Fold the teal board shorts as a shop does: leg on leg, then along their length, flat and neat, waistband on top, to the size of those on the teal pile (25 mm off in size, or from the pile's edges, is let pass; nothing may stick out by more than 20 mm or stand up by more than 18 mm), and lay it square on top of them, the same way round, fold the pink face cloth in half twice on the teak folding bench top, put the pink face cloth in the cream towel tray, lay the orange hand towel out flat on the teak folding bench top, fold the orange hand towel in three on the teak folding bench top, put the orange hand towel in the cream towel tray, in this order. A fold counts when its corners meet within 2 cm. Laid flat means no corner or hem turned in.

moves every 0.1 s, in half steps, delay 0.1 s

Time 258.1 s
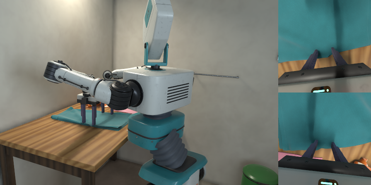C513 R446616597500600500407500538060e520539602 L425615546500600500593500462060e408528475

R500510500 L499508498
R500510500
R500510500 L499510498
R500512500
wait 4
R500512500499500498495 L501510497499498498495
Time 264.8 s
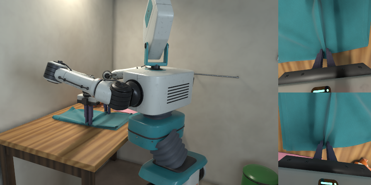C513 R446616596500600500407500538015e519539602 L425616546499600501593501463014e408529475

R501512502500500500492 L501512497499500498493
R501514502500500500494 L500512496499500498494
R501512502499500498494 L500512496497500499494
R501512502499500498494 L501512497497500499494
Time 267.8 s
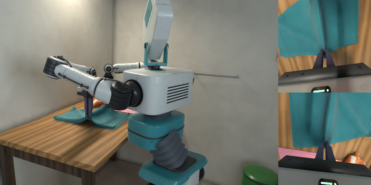C513 R445603597497600501407497538008e522533602 L425603546498600501593502463011e408523473

R501454502503500503500 L499456498501500502500
R500456500502500504500 L499456498502500504500
R500456500502500505500 L499456498501500508500
R501456502504500509500 L500456500503500512500
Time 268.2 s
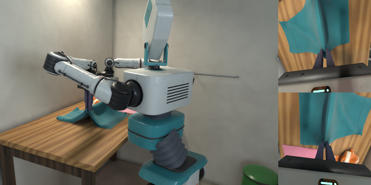C513 R445593597494600503407494537008e524529602 L425593546495600502593506463011e410519472

R499454503506500513500 L500456500503502512500e513466494
R498454501506500513500 L499454498505500511500
R500454500505500511500 L499454498505500511500
R500454500505500511500 L500456500504500514500
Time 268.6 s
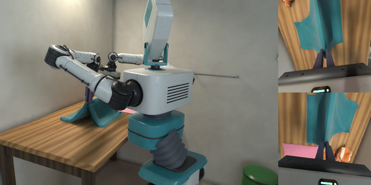C513 R445583597485599507409484537008e528524603 L425583546486599506592515463011e412512470

R501454502506500513500 L500454500504500514500
R501454502504500514500 L500454500503500512500
R500454500503500512500 L501454497503500512500
R500454500505500511500 L502456499505500511500
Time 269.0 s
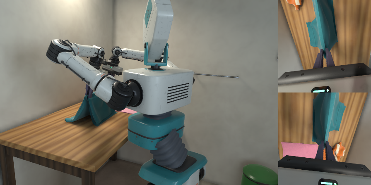C513 R445572597476597510411474536008e534520604 L425572546477597509590525464011e415506469

R502454499506500513500 L502454499506500513500
R503454501506500513500e526478500 L499454498504500514500
R503454501506500513500 L500454500504500514500
R500454500506500515500 L499454498506500515500
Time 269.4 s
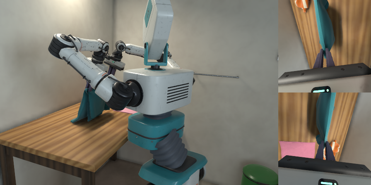C513 R445563597468594513413465535008e538516605 L425563546469594512587534464011e418501468

R500454500507500516500 L501454497507500516500e522470490
R502452499507500516500 L502452499505500517500e525468493
R504452500506500515500 L504452498505500515500
R503452501505500515500 L502454499506498515500
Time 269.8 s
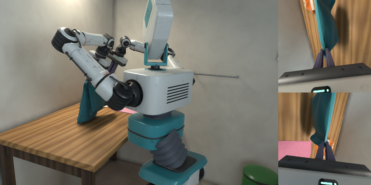C513 R446553596457589518418454533008e544513605 L425553546458589517582546466011e422495466

R502454499505500515500 L501454497506498515500
R504454498507500516500 L504452498505500515500
R504454498507500516500 L504454498505500517500
R504454500506500515500 L504456498505500515500
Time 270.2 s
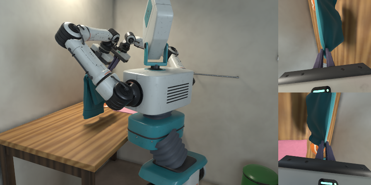C513 R446543596447582522424443531008e549511605 L426543545448583521577556469011e427490465

R503462501505500511500 L501462497506500513500
R502470499504500509500 L501470497504500509500
R502478499503500507500 L501478497501500508500
R503486501502502505500 L502486499
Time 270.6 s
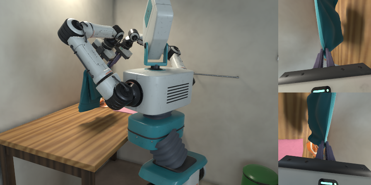C513 R447534596439576525430435528008e553510605 L427534545440576524571565471011e430487463

R501494502 L500494500501500502500
L499498498
hold
hold
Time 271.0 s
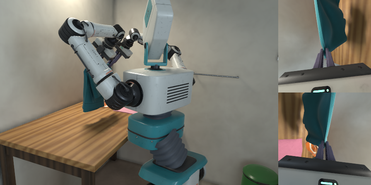C513 R447533596438574526431433528008e553510605 L427532545439575525570566472011e431486463

hold
hold
hold
hold
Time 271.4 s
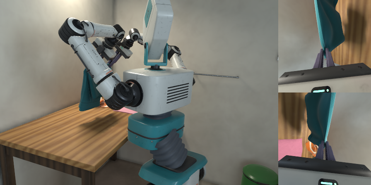C513 R447533596438575526431433528008e553510605 L427532545439575525570566472011e431486463

hold
hold
hold
hold
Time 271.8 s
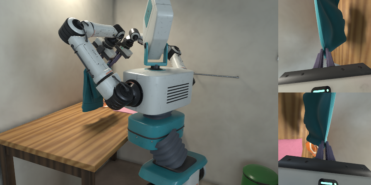C513 R447533596438575526431433528008e553510605 L427532545439575525570566472011e431486463

hold
hold
hold
hold
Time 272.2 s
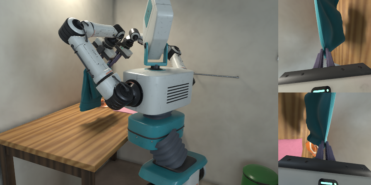C513 R447533596438575526431433528008e553510605 L427532545439575525570566472011e431486463

hold
hold
hold
hold
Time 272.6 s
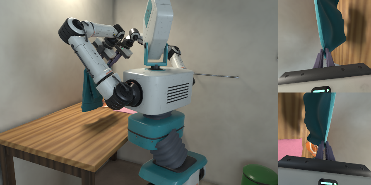C513 R447533596438575526431433528008e553510605 L427532545439575525570566472011e431486463

hold
hold
hold
hold
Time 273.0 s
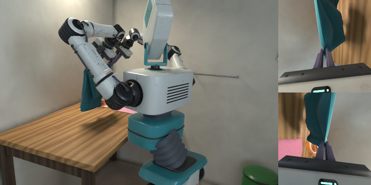C513 R447533596438575526431433528008e553510605 L427532545439575525570566472011e431486463

hold
hold
hold
hold
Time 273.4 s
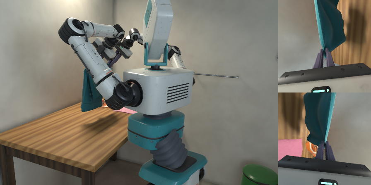C513 R447533596438575526431433528008e553510605 L427532545439575525570566472011e431486463

hold
hold
hold
hold
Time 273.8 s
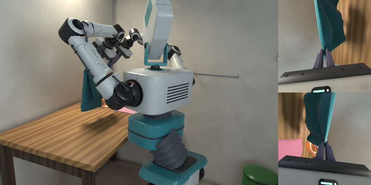C513 R447533596438575526431433528008e553510605 L427532545439575525570566472011e431486463

hold
hold
R500498500e512484493
Re521466482
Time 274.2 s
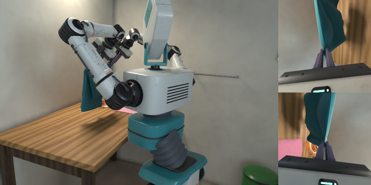C513 R447533596438575526431433528008e553510605 L427532545439575525570566472011e431486463

Re525460478
Re526458474
Re524456470
Re521456469
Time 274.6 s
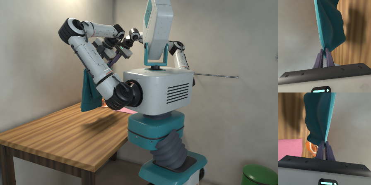C513 R447533596438575526431433528008e558502600 L427533545439575525570566472011e431486463

Re521458467
Re517458464 L500500500
Re516460461
Re512464462
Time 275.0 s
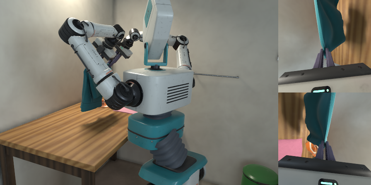C513 R447533596438574525431433528008e562492593 L427532545439575525570566472011e431486463

hold
R501498502
hold
hold
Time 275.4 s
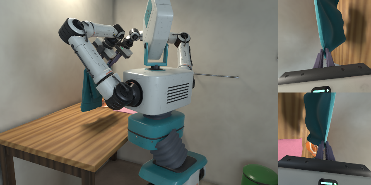C513 R447532596438575526431433528008e563488588 L427532545439575525570566472011e431486463

hold
hold
hold
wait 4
B496500500
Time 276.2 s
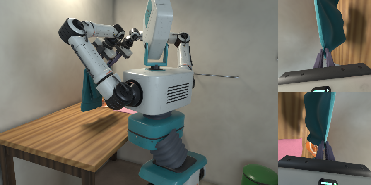C513 R447532596438575526431433528008e563488588 L427532545439575525570566472011e431486463

B488500500
B477500500
B466500500
B456500500
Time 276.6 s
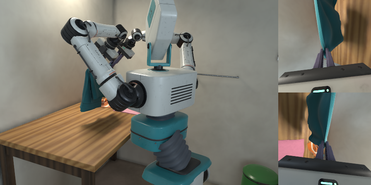C513 R452533591439575525431434528008e567488585 L432533540439575524570566472011e435486460

B448500500
B442500500
B439500500
B437500500
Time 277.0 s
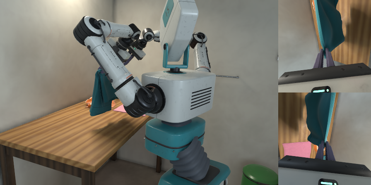C513 R470533575438575525431433528008e583488569 L449533524439575525570566472011e451486444

B436500500
B437500500
B441500500
B447500500
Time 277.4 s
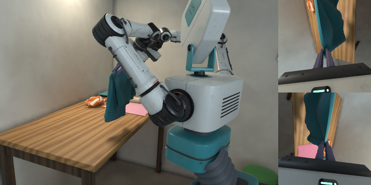C513 R491532555438574526431433528008e604488550 L470532504439575525570566472011e472486425

B454500500
B463500500
B472500500
B483500500
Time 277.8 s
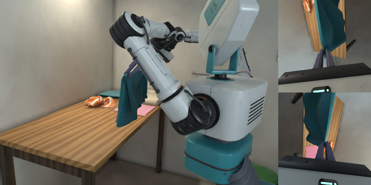C513 R505532542438574526431433528008e619488535 L484532491439575525569566472011e487486410

B493500499
B499500495
B501500486
B501500476
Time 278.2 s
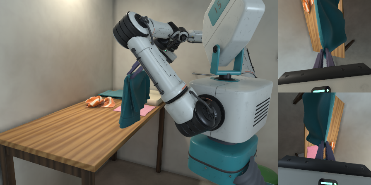C513 R508533541439575526431433529008e623488532 L487533490439575525569566471011e490486408

R503498501 B500500467
B499500459
R503500501 L502498499 B499500450
L503498501 B499500443
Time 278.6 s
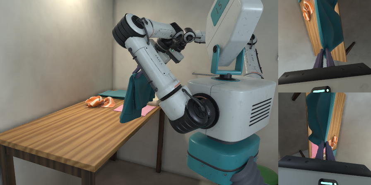C513 R521533549442575533435433536008e633488528 L494533501442575532566566463011e489486418

R503498501 B500500437
R503498501 B500500432
B500500427
B500500424
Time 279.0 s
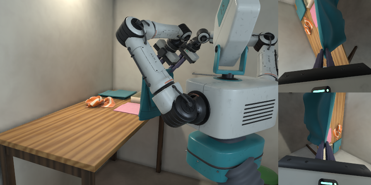C513 R547533561450574544444433549008e652488518 L512532519450575543557566451011e489486437

B500500422
B500500422
R502500499 B500500423
B500500424
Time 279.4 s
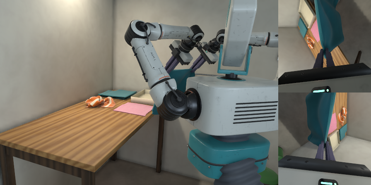C513 R581532567462574555457433561008e672488500 L536532535462575554543566439011e494486461

B500500427
B500500431
B500500437
B500500443
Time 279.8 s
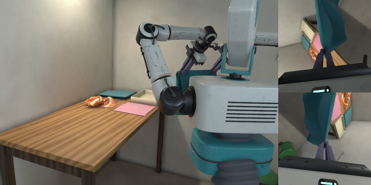C513 R612533565475574562472433569007e686488479 L561532544474575561529566431011e504486481

R498498501 B500500450
B500500458
L497500499 B500500467
B500500476
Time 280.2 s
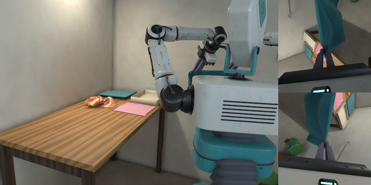C513 R631532560484574565482433572007e693488463 L578532546483575564518566427011e514486494

B500500486
R498500501 L496498500 B501500495
B507500500
B518500501
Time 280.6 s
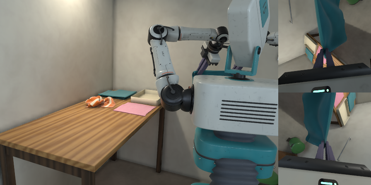C513 R636532559487574566485433573007e694488458 L582532547486575565516566427011e517486498

B531500500
B542500500
B551500500
B557500500
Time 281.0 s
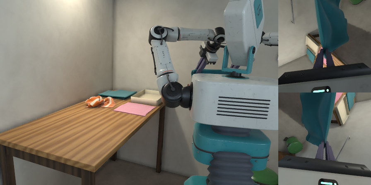C513 R638533574487574566484433573007e696488470 L584532562486575565516566427011e518486510

B561500500
B563500500
L500500500 B561500500
B557500501
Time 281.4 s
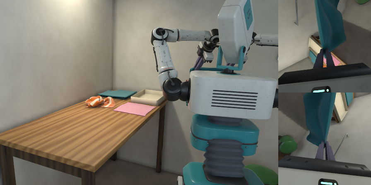C513 R642533601487574565484433573007e700488497 L589532589486575564516566426011e523486536

B551500501
B543500500
B533500500
B522500500
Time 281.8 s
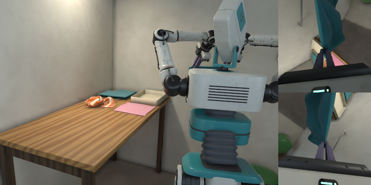C513 R646533623486575565484433573007e704488520 L592533611486575564516566426011e526486559

B510500500
B503500504
B505500511
B512500521
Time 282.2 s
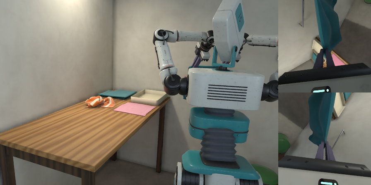C513 R645532627486574565484433572007e705488527 L592532615485575564516566427011e527486565

R500502504 L497502503 B520501530
B525501539
R496500502 B529501546
B534501554
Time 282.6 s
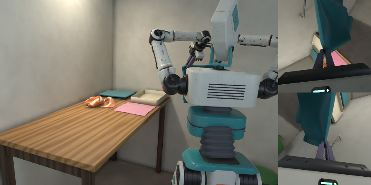C513 R635533638480574564478433571007e702488544 L582532621480575563522566428011e522486566

L498500501 B538502560
R499500503500498500500 B541503566
B543503571
B545503574
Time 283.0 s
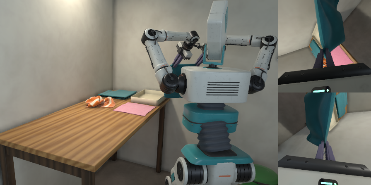C513 R604533661467575558463433565007e693488578 L557532634467575557537566435011e511486567

L499500498501498502500 B547503577
B549503578
B549504579
L497498499 B548504578
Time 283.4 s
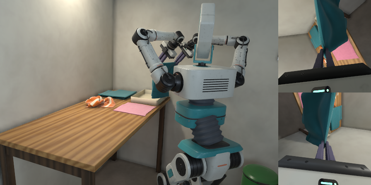C513 R571533677456575550450433555007e671488619 L530533640455575549550567444011e498486565

B546504576
B544503573
L501500497500500500500 B542502569
B540502564
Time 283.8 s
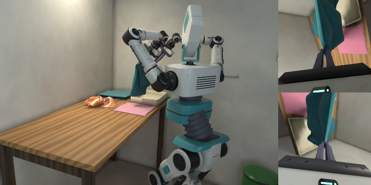C513 R524533687444575536437433540007e641488654 L495532640444575536563566459011e485486560

L502498499 B536502558
L500498500 B531502551
B526501543
B522501535
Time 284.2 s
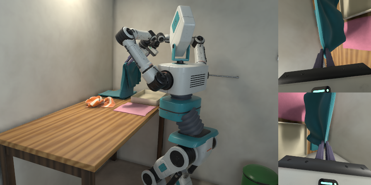C513 R496533687439575527432434530007e612488675 L474533636439575526569566470011e476486554

R503498501 B517500527
R503498501 L502498499 B511500518
R504498500 L504498500 B505500508
R504498500501502502500
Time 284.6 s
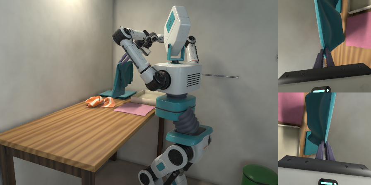C513 R481533685437575522429433524007e597488683 L463533633437575521571566476011e472486551

hold
hold
hold
R500500500 L500500500
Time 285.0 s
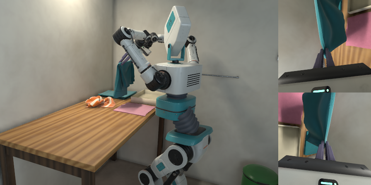C513 R481533685437574522430433525007e597488683 L463532633437575521571566476011e472486551

hold
hold
hold
hold
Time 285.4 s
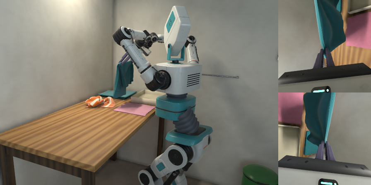C513 R481533685437574522430433525007e597488683 L463533633437575521571566476011e472486552

hold
hold
hold
hold
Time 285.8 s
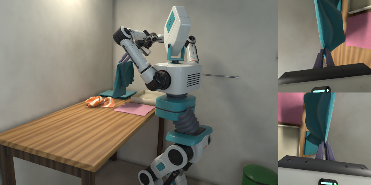C513 R481533685437574522430433524007e597488683 L463533633437575521571566476011e472486552

hold
hold
hold
hold
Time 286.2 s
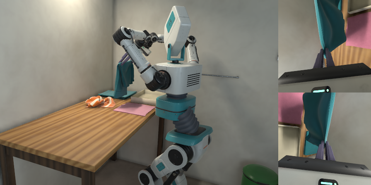C513 R481533685437574522430433524007e597488683 L463533633437575521571566476011e472486552

hold
hold
hold
hold
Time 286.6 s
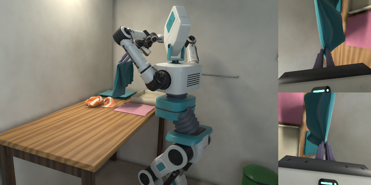C513 R481533685437574522430433524007e597488683 L463533633437575521571566476011e472486552

hold
hold
hold
hold
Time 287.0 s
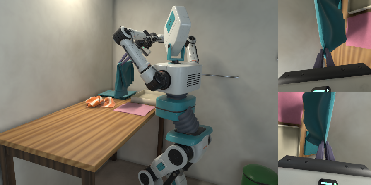C513 R481533685437574522430433524007e597488683 L463533633437575521571566476011e472486552

hold
hold
hold
hold
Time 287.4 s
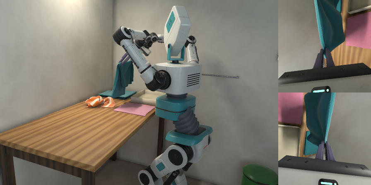C513 R481533685437574522430433524007e597488683 L463533633437575521571566476011e472486552

hold
hold
hold
hold
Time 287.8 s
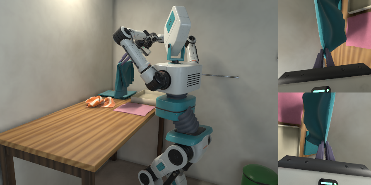C513 R481533685437574522430433524007e597488683 L463533633437575521571566476011e472486552

hold
hold
hold
hold
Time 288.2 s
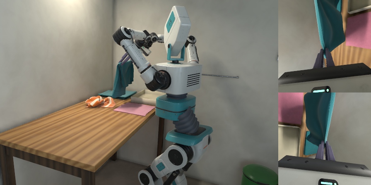C513 R481533685437574522430433524007e597488683 L463533633437575521571566476011e472486552

R501498506 L500498504
R499498513501502502500e499512513 L498498512501502502500
R499498522502502504500e500520520 L495498524503502503500
R497498534503502503500e503516516 L493498534503502503500
